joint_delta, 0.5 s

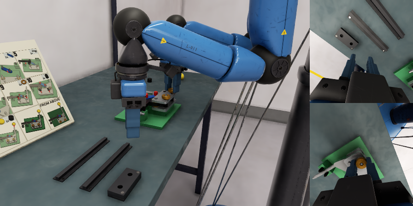R joints -37 -5 112 0 -107 145, 336 -23 93, 0 0 -100, -95 31 0, 27. L joints 35 -15 125 0 -110 -1, 287 361 115, 0 0 -100, 57 -82 0, 32. Torso joints 819. Base. Camera 36 794 379, 38 -85 -37, -91 -42 3

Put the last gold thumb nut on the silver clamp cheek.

R499500500500500500515 B500500500
